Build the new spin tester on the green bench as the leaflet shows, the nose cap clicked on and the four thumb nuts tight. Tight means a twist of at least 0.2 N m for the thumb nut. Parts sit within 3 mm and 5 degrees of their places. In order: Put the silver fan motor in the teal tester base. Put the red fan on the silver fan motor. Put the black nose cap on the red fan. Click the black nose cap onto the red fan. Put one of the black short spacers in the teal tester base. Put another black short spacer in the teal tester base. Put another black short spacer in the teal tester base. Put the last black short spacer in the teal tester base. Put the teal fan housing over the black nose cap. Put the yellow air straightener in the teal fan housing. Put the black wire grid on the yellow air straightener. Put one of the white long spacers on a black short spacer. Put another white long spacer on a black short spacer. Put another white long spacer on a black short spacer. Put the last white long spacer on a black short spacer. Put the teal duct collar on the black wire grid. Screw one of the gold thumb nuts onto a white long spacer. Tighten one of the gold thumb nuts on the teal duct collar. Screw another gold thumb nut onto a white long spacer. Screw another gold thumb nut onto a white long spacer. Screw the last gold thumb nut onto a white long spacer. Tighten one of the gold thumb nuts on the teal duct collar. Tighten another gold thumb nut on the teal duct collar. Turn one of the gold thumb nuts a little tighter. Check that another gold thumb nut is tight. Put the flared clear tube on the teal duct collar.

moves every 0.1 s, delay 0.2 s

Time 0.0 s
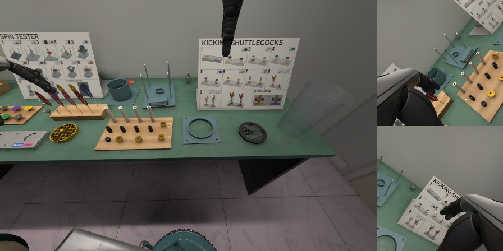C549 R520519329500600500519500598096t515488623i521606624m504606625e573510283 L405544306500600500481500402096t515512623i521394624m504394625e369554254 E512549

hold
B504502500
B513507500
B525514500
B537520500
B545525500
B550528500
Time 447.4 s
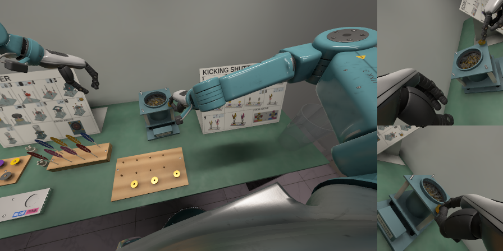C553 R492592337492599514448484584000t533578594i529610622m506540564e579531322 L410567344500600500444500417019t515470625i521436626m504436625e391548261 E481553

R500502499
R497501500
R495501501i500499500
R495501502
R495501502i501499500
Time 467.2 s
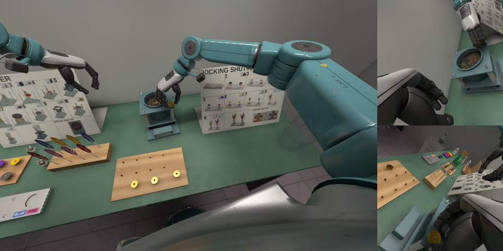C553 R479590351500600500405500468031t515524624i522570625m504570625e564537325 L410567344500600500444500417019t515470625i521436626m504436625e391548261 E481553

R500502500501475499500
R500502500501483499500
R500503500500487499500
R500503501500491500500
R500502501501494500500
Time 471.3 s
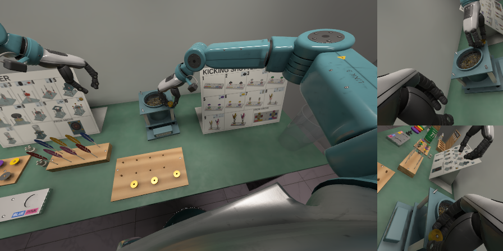C553 R479591351500600501402499521017t515529624i521562625m503560625e570531324 L410567344500600500444500417019t515470625i521436626m504436625e391548261 E481553

R499500499500529500500
R499501499500529499500
R499500499500530499500
R499500500500530500500
R499500500500530500500i499491497m501493497
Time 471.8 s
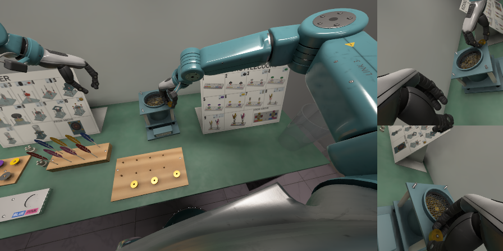C553 R479591351500600500427500568017t514529624i521562625m503560625e568524324 L410567344500600500444500417019t515470625i521436626m504436625e391548261 E481553

R499500500500530499500
R499501500500529499500e475498501
R499500500500529499500
R499500500500530499500
R499500500500530500500
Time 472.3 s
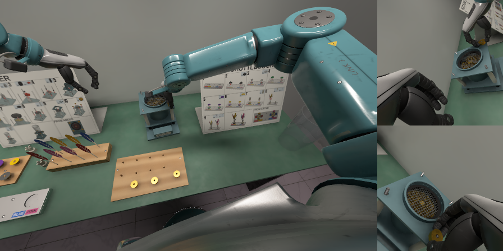C553 R479591351500600500472500596017t514529624i521562625m504560625e559524324 L410567344500600500444500417019t515470625i521436626m504436625e391548261 E481553

R499500499500530500500e472501497
R498500499500530499500
R498500499500530499500
R498500500500529499500
R499500500500529499500
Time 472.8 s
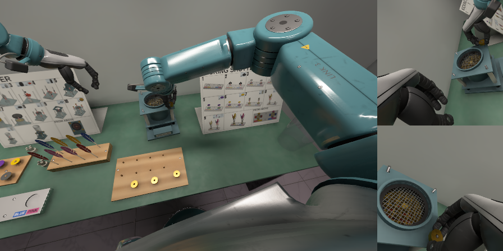C553 R479592351500600500525500597017t514529624i521562625m504560625e545525324 L410567344500600500444500417019t515470625i521436626m504436625e391548261 E481553

R499500500500530500500e473506493
R498500499500528500500
R498500499500523500500
R498500499499518500500
R498501499499514500500t504514497
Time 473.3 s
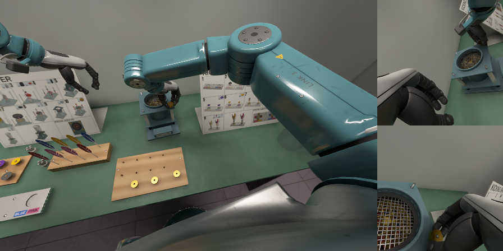C553 R479592352500600501569500572018t514529624i521562625m504560625e532529321 L410568344500600500444500417019t515470625i521436626m504436625e391548261 E481553

R498501499499509499500
hold
hold
hold
Rt502507499i500495499m500496499
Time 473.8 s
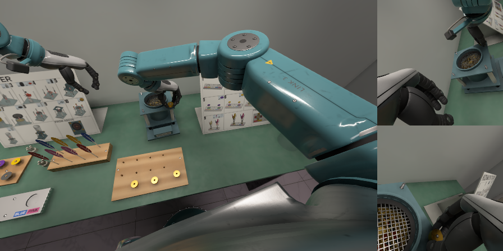C553 R479592351500600500581500559017t515529624i521562625m504560625e527531319 L410568344500600500444500417019t515470625i521436626m504436625e391549261 E481553

Rt499500500i500499500m500499500
Rt500499500i500501500m500501500
Rt500498500i500501500m500502500
Rt501498500i500502500m500502500
Rt500497500i500502500m500502500
R499500499500500500500t500497500i500505500m501508499
Ri500506500m501508499
Ri500503500
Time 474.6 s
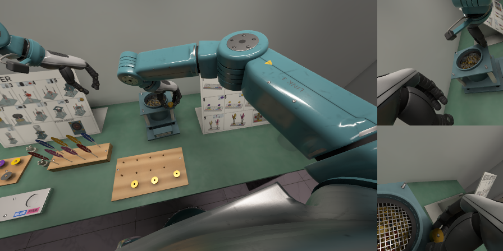C553 R479592351500600500581500559025t515525624i521566625m503565626e527531319 L410568344500600500444500417019t515470625i521436626m504436625e392549261 E481553

Rm500501500
Rm500499500
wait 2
R500498501500497500500
R500497501500493500500
R500496500500488500500
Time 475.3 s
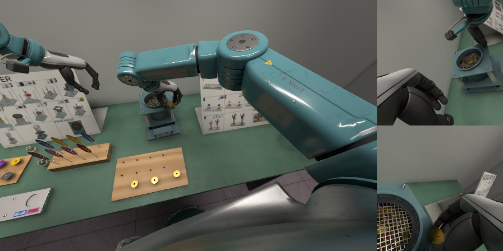C553 R479592351500600500581500559032t514523624i521570625m504570625e527531319 L410568344500600500444500417019t515470625i521436626m504436625e392548261 E481553

R500496500500482500500
R500497500500471500500e524487508
R500499500500461500500
R501500499500456500500
R500499499500455500500e540491506
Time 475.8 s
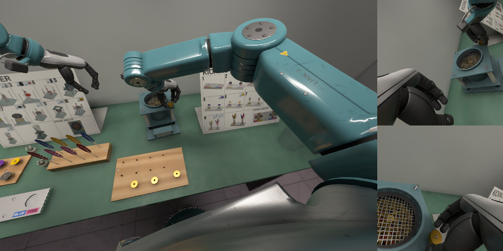C553 R479590351500600500554500584032t514523624i521570625m504570625e534527321 L410567344500600500444500417019t515470625i521436626m504436625e392548261 E481553

R500500498499455500500
R500500499499456500500
R501501500499456501500e539499501
R500500500499455501500
R500500499500455501500
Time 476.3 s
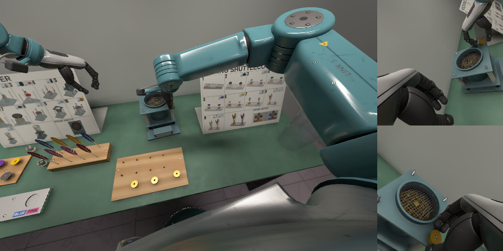C553 R479590351501600500475500597032t514523624i521570625m504570625e554524324 L410567344500600500444500417019t515470625i521436626m504436625e392548261 E481553

R501500499500456500500
R501500501499459500500e515498498
R501500501499462501500
R500500501500464501500
R500500501500465500500
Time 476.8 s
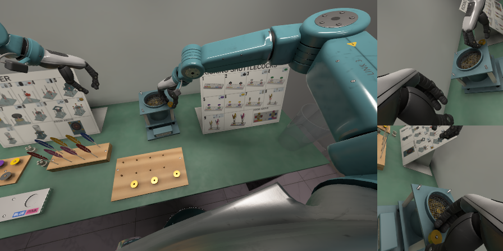C553 R479590350501600500414501550032t514523624i521570625m504570625e568524324 L410567344500600500444500417019t515470625i521436626m504436625e391548261 E481553

R500500501500464500500e495533503
R501500500500460500500
R502501501500456500500
R501500501500454500500
R500501500500456500500
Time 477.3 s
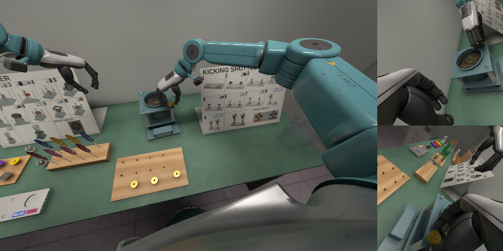C553 R480590351500600500401500485032t514523624i521570625m504570625e567535324 L410567344500600500444500417019t515470625i521436626m504436625e391548261 E481553

R500501500500465500500
R500502500501475499500
R500502500501483499500
R500502500501487499500
R500502500500491499500
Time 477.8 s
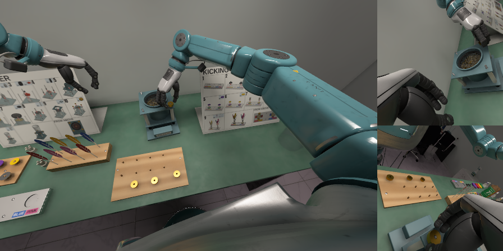C553 R480590351499600500429500429032t514523624i521570625m504570625e548541324 L410567344500600500444500417019t515470625i521436626m504436625e392548261 E481553

R501502500500494500500
R501502500500497500500
R500501501
hold
hold
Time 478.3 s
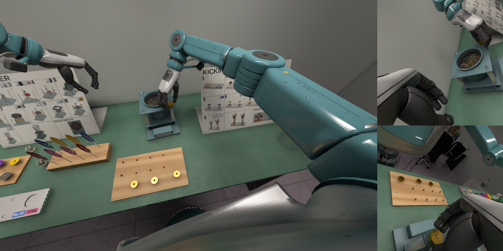C553 R480591351499600500439500421032t514523624i521570625m504570625e542541323 L410567344500600500444500417019t515470625i521436626m504436625e391548261 E481553

hold
Rt501505500i500495500m500496500
hold
Rt500505500i500494500m500496500
Rt500504500i500494500m500496500
Rt500499500i500494500m500496500
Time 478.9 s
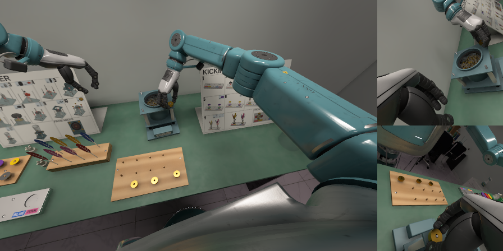C553 R480591351500600500439500421025t515527624i521566626m504567625e541541323 L410567344500600500444500417019t515470625i521436626m504436625e392548261 E481553

Ri500500499m500496501
Rm500496500
Rm500498500
Rt501507499i500493499m500498499
Rt501512497i500490498m500497498
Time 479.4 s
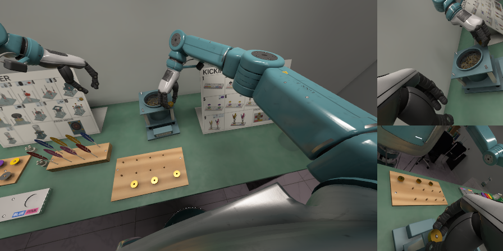C553 R480591351500600500439500421022t515526625i521564625m504562626e541541323 L410567344500600500444500417019t515470625i521436626m504436625e392548261 E481553

hold
Rt501511497m500496498
R500500500500504500500i499492498e506497501
R500501500500508500500
R500501500501513500500m500497499
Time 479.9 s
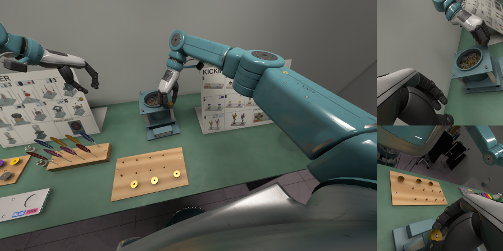C553 R480591351500600500438500422018t515529624i522562625m504562625e541541323 L410567344500600500444500417019t515470625i521436626m504436625e392548261 E481553

R500501500500518500500
R500501500500523500500t501512497i499491497m500496499
R500501500500527500500t501513497i499490497
R500501500500529500500t502515496i499489496e533495501
R500501500500529501500m501496498
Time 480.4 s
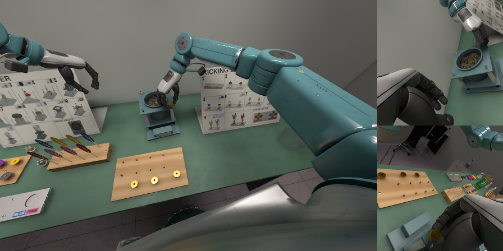C553 R479591351500600500417501445018t515529624i521561625m504562625e552541325 L410567344500600500444500417019t515470625i521436626m504436625e392548261 E481553

R500501500500529501500
R500501500500529500500
R500501500499529500500e516485498
R499501500499530500500
R500501500500530500500
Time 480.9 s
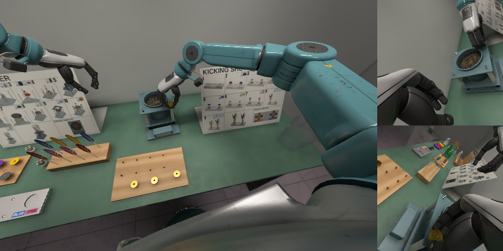C553 R479591351500600501400500495017t514529624i521561625m504562625e567537325 L410567344500600500444500417019t515470625i521436626m504436625e391548261 E481553

R500501500500529500500
R500501500500529500500
R499501500500530500500
R499501500500530500500
R500500500500530500500
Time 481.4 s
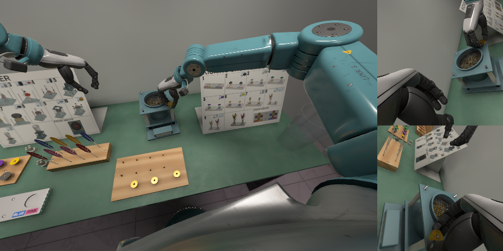C553 R479591351500600501411500546017t514529624i521561625m504562625e570528324 L410567344500600500444500417019t515470625i521436626m504436625e392548261 E481553

R500501500500530500500
R500501500500530500500e483498501
R500501500499530500500
R500501500499530500500
R499501500500530500500
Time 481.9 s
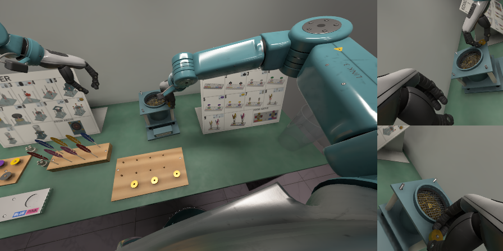C553 R479592351500600501448500585017t514529624i521561625m504562625e565527324 L410568344500600500444500417019t515470625i521436626m504436625e392549261 E481553

R499501500500529499500e474499500
R500501500500529499500
R500501500499530499500t504515496m500495499
R500501500499530500500
R499500499500530500500e472502497
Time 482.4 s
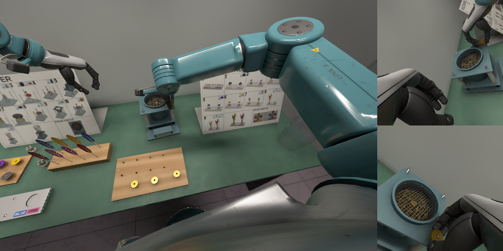C553 R479592351500600501498499600017t514529624i521561625m504562625e553527325 L410568344500600500444500417019t515470625i521436626m504436625e392549261 E481553

R499501499500530499500
R499501500499530499500
R500500500499529500500
R500500499500528500500
R499501499500525500500
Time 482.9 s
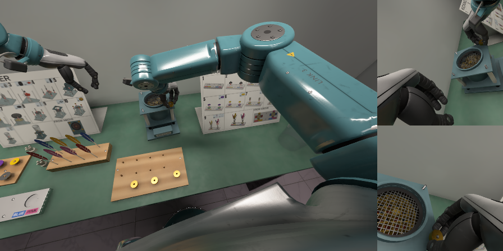C553 R479591351500600500550500587017t515530624i521561625m504562626e539529323 L410567344500600500444500417019t515470625i521436626m504436625e391548261 E481553

R499501499499521500500
R499501499499516500500e485502494
R499501499500511500500
R499501499500506500500
hold
